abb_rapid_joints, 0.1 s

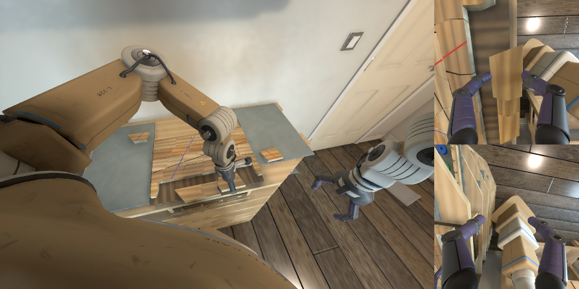R joints 102 27 -113 105 -70 5 -58, 376 -217 127, 0 1 -100, -71 -71 0, 79, tips 0 -48 146, 0 47 147. L joints 91 14 -114 112 -59 -16 -137, 331 93 69, 13 -16 -98, -78 -62 0, 51, tips 0 34 146, 0 -34 146. Torso joints 601. Base. Camera 86 33 605, 57 27 -78, 43 -90 0
T_ROB_R: MoveAbsJ [101.9,27.3,-113.2,105.1,-69.7,5.4,-58.4], vmax, fine, tool0;
T_ROB_R: g_MoveTo 78.8;
T_ROB_R: Set_thumb [0.0,-48.1,145.6];
T_ROB_R: Set_index [0.0,47.4,147.1];
T_ROB_L: MoveAbsJ [91.3,13.7,-113.9,112.0,-58.9,-16.2,-136.7], vmax, fine, tool0;
T_ROB_L: g_MoveTo 50.9;
T_ROB_L: Set_thumb [0.0,33.9,145.6];
T_ROB_L: Set_index [0.0,-33.5,146.1];
Set_torso [601.4];
Set_base [0.0,0.0,0.0];

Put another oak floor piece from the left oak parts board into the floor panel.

T_ROB_R: Set_index [0.0,47.3,147.1];
T_ROB_L: MoveAbsJ [89.3,13.2,-114.8,109.8,-57.5,-17.0,-138.5], vmax, fine, tool0;
T_ROB_L: g_MoveTo 36.4;
T_ROB_L: Set_thumb [0.0,14.6,140.7];
T_ROB_L: Set_index [0.0,-6.7,138.3];
